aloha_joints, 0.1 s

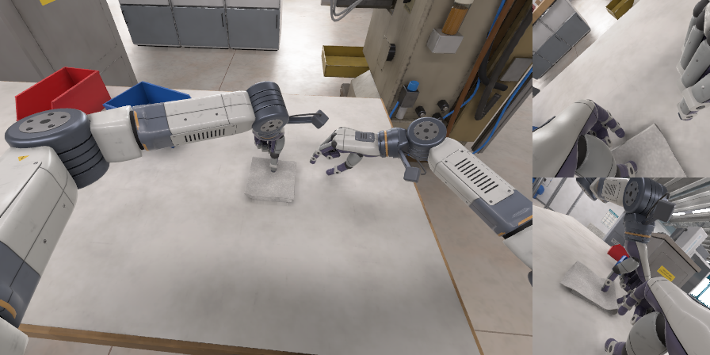R joints 52 39 -51 80 120 -56 -67, 599 -96 33, 9 52 -85, 15 83 53, 22, tips 15 21 124, 15 72 126, 7 44 74, -10 40 66, -21 39 59. L joints 82 20 -88 87 55 -77 69, 620 24 19, -12 0 -99, -99 1 12, 21, tips 15 -22 124, 15 -72 126, 7 -43 74, -10 -40 66, -22 -39 60. Torso joints 640. Base. Camera 129 6 488, 68 5 -73, 8 -100 0
[1.438, 0.354, -1.540, 1.513, 0.957, -1.345, 1.213, 0.22, 0.015, -0.022, 0.124, 0.015, -0.072, 0.126, 0.007, -0.043, 0.074, -0.010, -0.040, 0.066, -0.022, -0.039, 0.060, 0.907, 0.686, -0.892, 1.400, 2.086, -0.986, -1.169, 0.23, 0.015, 0.021, 0.124, 0.015, 0.072, 0.126, 0.007, 0.044, 0.074, -0.010, 0.040, 0.066, -0.021, 0.039, 0.059, 0.640, 0.000, 0.000, 0.000]

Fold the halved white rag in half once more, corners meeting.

[1.439, 0.355, -1.540, 1.514, 0.957, -1.345, 1.213, 0.16, 0.015, -0.028, 0.124, 0.014, -0.066, 0.126, 0.007, -0.043, 0.074, -0.010, -0.040, 0.066, -0.021, -0.039, 0.059, 0.907, 0.686, -0.892, 1.400, 2.086, -0.986, -1.169, 0.22, 0.015, 0.021, 0.124, 0.015, 0.072, 0.126, 0.007, 0.044, 0.074, -0.010, 0.040, 0.066, -0.021, 0.039, 0.059, 0.640, 0.000, 0.000, 0.000]
